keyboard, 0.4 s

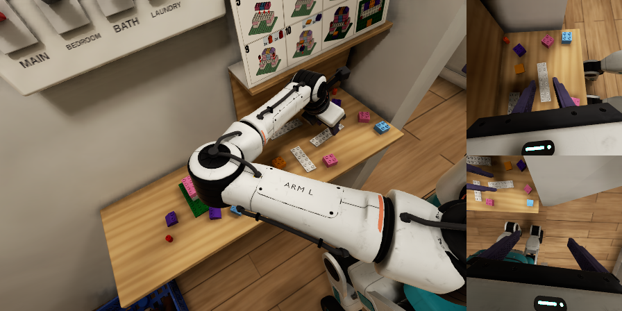R 520 370 463, 0 100 0, 92 0 39, 128. L 219 592 497, 39 88 28, 59 0 -81, 45. Base. Camera 652, -11 82 57, 99 13 0

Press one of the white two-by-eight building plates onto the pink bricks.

L> d5 f4 w3 e1
